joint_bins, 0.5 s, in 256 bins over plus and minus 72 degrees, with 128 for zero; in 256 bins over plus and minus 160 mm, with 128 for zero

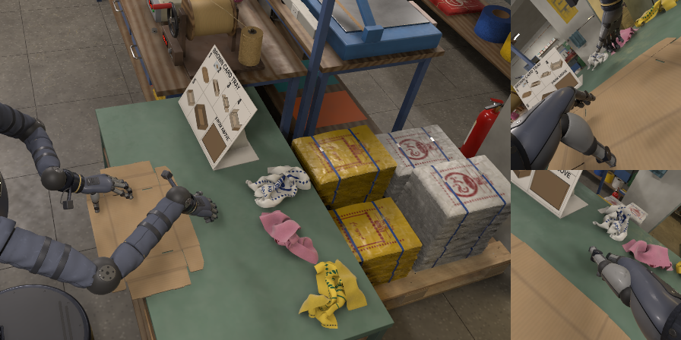R joints 58 24 -60 73 52 -62 31, 657 -84 911, -14 18 -97, 97 24 -10, 0, tips 64 96 80, 23 81 105, 4 84 111, -13 79 106, -32 70 92. L joints 28 30 -74 128 -20 -91 75, 425 54 900, 34 -1 -94, -94 1 -34, 96, tips 15 12 123, 21 -106 124, 4 -106 126, -13 -107 122, -28 -104 102. Torso joints 750. Base. Camera 313 -1116 2270, 33 62 -72, 93 -36 11

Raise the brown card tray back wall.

121 128 124 125 124 138 129 0 128 128 128 128 128 128 128 128 128 128 128 128 128 128 128 125 129 126 121 124 135 132 255 128 128 128 128 128 128 128 128 128 128 128 128 128 128 128 129 128 128 128
